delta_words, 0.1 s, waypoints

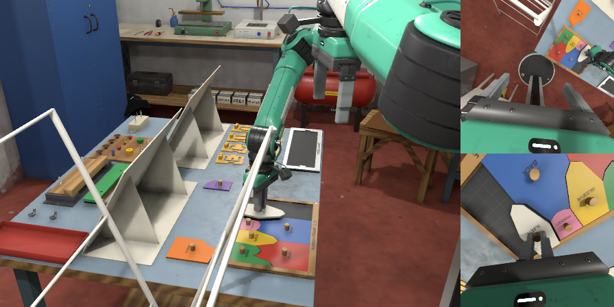R 84 695 1049, 0 100 0, -63 0 -78, 13. L 175 262 722, 0 100 0, -13 0 99, 110. Base. Camera 735, 0 45 89, 100 0 0

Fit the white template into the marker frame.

R down 6 tipaway 0 close 13 L right 0 tipaway 0 B500500500
